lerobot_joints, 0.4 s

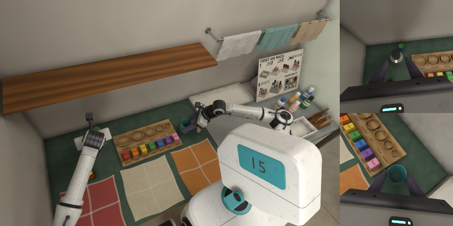R joints 96 51 -96 105 -92 58 11, 542 -147 816, 35 36 -87, 71 -71 0, 65. L joints 116 64 -98 100 -97 74 38, 584 350 953, 57 0 -82, 0 -100 0, 61. Torso joints 205. Base. Camera 39 354 1792, 50 -37 -79, -47 -88 12
{"right_j1.pos": 96.3, "right_j2.pos": 51.0, "right_j3.pos": -96.1, "right_j4.pos": 105.4, "right_j5.pos": -91.8, "right_j6.pos": 58.2, "right_j7.pos": 10.6, "right_grip.pos": 51, "left_j1.pos": 115.9, "left_j2.pos": 63.7, "left_j3.pos": -98.4, "left_j4.pos": 99.9, "left_j5.pos": -97.1, "left_j6.pos": 74.3, "left_j7.pos": 37.7, "left_grip.pos": 48, "t1.pos": 205.0, "forward.pos": 0.0, "left.pos": 0.0, "turn_left.pos": 0.0}

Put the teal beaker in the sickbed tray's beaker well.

{"right_j1.pos": 96.9, "right_j2.pos": 50.9, "right_j3.pos": -95.6, "right_j4.pos": 105.1, "right_j5.pos": -91.0, "right_j6.pos": 59.0, "right_j7.pos": 10.3, "right_grip.pos": 41, "left_j1.pos": 115.9, "left_j2.pos": 63.7, "left_j3.pos": -98.4, "left_j4.pos": 99.9, "left_j5.pos": -97.1, "left_j6.pos": 74.3, "left_j7.pos": 37.7, "left_grip.pos": 48, "t1.pos": 205.0, "forward.pos": 0.0, "left.pos": 0.0, "turn_left.pos": 0.0}
